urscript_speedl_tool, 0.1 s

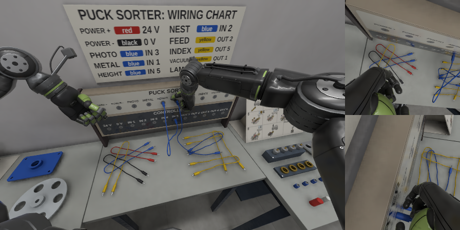R 22 341 494, -63 65 41, 75 64 14, 15, tips 16 25 107, 17 67 108, 7 43 68, -10 42 59, -22 41 54. L -215 267 302, 84 49 -24, 34 -82 -46, 13, tips 17 -27 107, 17 -67 108, 6 -43 74, -10 -40 66, -22 -39 60. Base. Head 13 40. Camera 598, 0 65 76, 100 0 0

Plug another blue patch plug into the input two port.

speedl(in_tool([-0.001, 0.001, -0.015, 0.00, 0.00, 0.00]), a=5) # right
rq_move(218) # right
set_thumb([0.000, 0.000, 0.000]) # right
set_index([0.000, 0.000, 0.000]) # right
set_middle([0.000, 0.001, 0.014]) # right
set_ring([0.000, 0.000, 0.000]) # right
set_little([0.000, 0.000, 0.000]) # right
speedl(in_tool([0.000, 0.000, 0.000, 0.00, 0.00, 0.00]), a=5) # left
rq_move(220) # left
set_thumb([0.000, 0.000, 0.000]) # left
set_index([0.000, 0.000, 0.000]) # left
set_middle([0.000, 0.000, 0.000]) # left
set_ring([0.000, 0.000, 0.000]) # left
set_little([0.000, 0.000, 0.000]) # left
set_base([0.000, 0.000, 0.00])
set_head([0.00, 0.00])
